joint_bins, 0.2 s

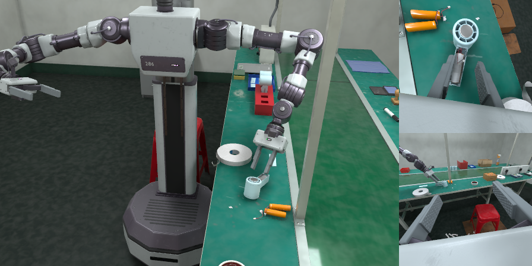R joints 22 76 -17 95 -33 55 -135, 503 -314 1071, 35 93 -7, 91 -32 27, 104. L joints 76 90 -114 113 -11 -6 -105, 455 405 810, 62 -30 -72, -44 -90 0, 40. Torso joints 679. Camera 1569 339 1562, -87 -11 -48, -13 99 1

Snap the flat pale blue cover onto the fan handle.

128 128 128 128 128 128 128 255 125 129 126 127 137 131 125 97 128
